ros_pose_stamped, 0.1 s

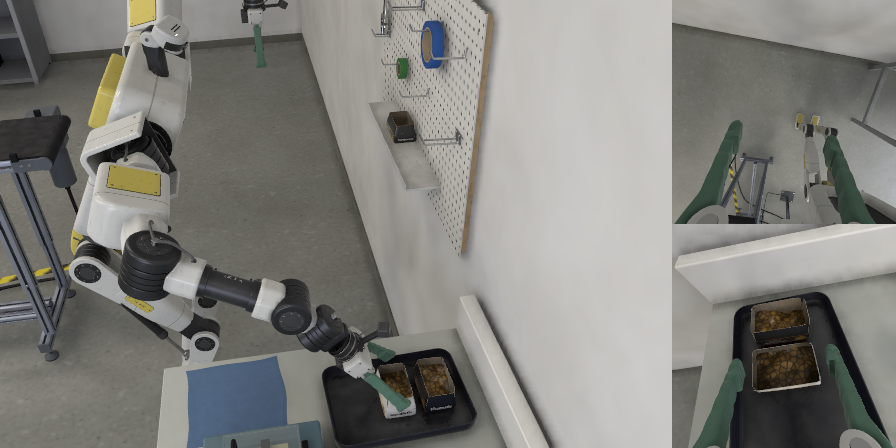R 598 -735 67, 64 0 -77, 1 -100 0, 124. L 395 372 404, 0 0 -100, 0 -100 0, 124. Camera 370 -1596 1152, 10 80 -59, 99 -15 -3
right_pose: {position: {x: 0.5976, y: -0.7354, z: 0.0670}, orientation: {x: -0.941, y: -0.003, z: -0.339, w: 0.001}}
right_gripper: {position: 0.1237}
left_pose: {position: {x: 0.3947, y: 0.3716, z: 0.4044}, orientation: {x: -1.000, y: 0.000, z: 0.000, w: 0.000}}
left_gripper: {position: 0.1240}

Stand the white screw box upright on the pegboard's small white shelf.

right_pose: {position: {x: 0.6064, y: -0.7354, z: 0.0572}, orientation: {x: -0.940, y: -0.002, z: -0.342, w: 0.000}}
right_gripper: {position: 0.1240}
left_pose: {position: {x: 0.3943, y: 0.3716, z: 0.4046}, orientation: {x: -1.000, y: 0.000, z: 0.000, w: 0.000}}
